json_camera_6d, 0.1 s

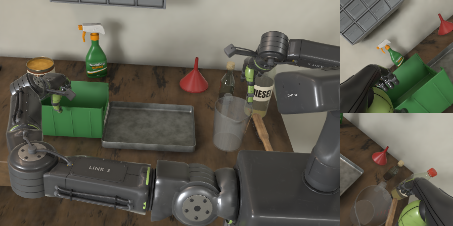R 229 -71 1180, -6 79 61, 2 -61 80, 96, tips 15 -12 123, 21 106 124, 4 106 125, -13 107 122, -28 104 102. L -326 -39 1218, 0 54 84, -16 83 -53, 52, tips 15 -14 124, 21 -80 125, 4 -80 125, -12 -81 122, -27 -83 110. Camera 876, 6 -79 -61
{"right": {"position": [0.229, -0.071, 1.180], "rotation": [-0.998, -0.057, -0.023, 0.016, -0.606, 0.796], "gripper": 0.096, "thumb": [0.015, -0.012, 0.123], "index": [0.021, 0.106, 0.124], "middle": [0.004, 0.106, 0.125], "ring": [-0.013, 0.107, 0.122], "little": [-0.028, 0.104, 0.102]}, "left": {"position": [-0.326, -0.039, 1.218], "rotation": [0.987, 0.137, -0.086, -0.162, 0.830, -0.533], "gripper": 0.052, "thumb": [0.015, -0.014, 0.124], "index": [0.021, -0.080, 0.125], "middle": [0.004, -0.080, 0.125], "ring": [-0.012, -0.081, 0.122], "little": [-0.027, -0.083, 0.110]}}

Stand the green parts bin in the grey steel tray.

{"right": {"position": [0.229, -0.071, 1.180], "rotation": [-0.998, -0.058, -0.024, 0.016, -0.606, 0.795], "gripper": 0.096, "thumb": [0.015, -0.012, 0.123], "index": [0.021, 0.106, 0.124], "middle": [0.004, 0.106, 0.125], "ring": [-0.013, 0.107, 0.122], "little": [-0.028, 0.104, 0.102]}, "left": {"position": [-0.327, -0.020, 1.234], "rotation": [0.987, 0.136, -0.087, -0.161, 0.831, -0.532], "gripper": 0.052, "thumb": [0.015, -0.013, 0.124], "index": [0.021, -0.080, 0.126], "middle": [0.004, -0.081, 0.125], "ring": [-0.012, -0.081, 0.122], "little": [-0.027, -0.083, 0.110]}}
